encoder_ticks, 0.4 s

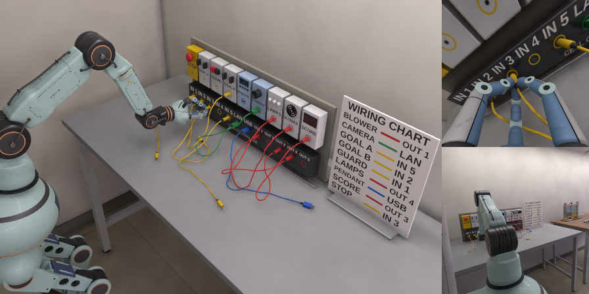R joints -3 45 105 4 -58 153, 691 29 76, 98 0 -21, -19 -43 -88, 6, tips 0 -10 147, 9 7 146, -9 7 147. Torso joints 230. Base. Camera -138 -1333 1044, 45 67 -59, 83 -56 -1
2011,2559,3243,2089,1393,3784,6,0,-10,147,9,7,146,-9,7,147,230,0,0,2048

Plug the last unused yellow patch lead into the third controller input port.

2011,2573,3206,2090,1414,3783,0,0,-4,144,2,1,142,-1,1,142,230,0,0,2048
